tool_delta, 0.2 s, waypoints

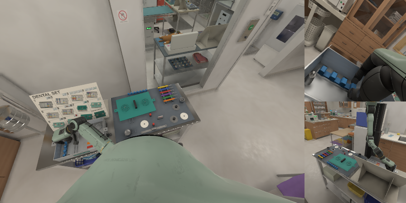R -607 807 215, -26 96 -7, -94 -27 -19, 3, tips 19 42 148, 21 73 150, 8 54 75, -13 51 67. Base. Camera 1699, 0 82 57, 100 0 0

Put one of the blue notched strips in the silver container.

R499500500500500500506t500496500i499504500m500499501r500499500
